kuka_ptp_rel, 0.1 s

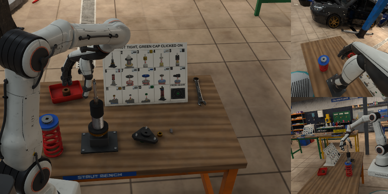R joints 22 8 106 12 92 -107, 499 -21 1025, -28 16 -94, 62 78 -5, 94, tips 21 9 177, 34 124 178, 9 124 178, -14 57 94, -30 56 85. Torso joints 465. Base. Camera -550 -407 1861, 77 9 -63, 13 -99 2

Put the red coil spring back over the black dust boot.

PTP_REL {A1 -3.29, A2 -2.78, A3 3.44, A4 0.83, A5 -4.49, A6 2.32}
GRIP(112.2)
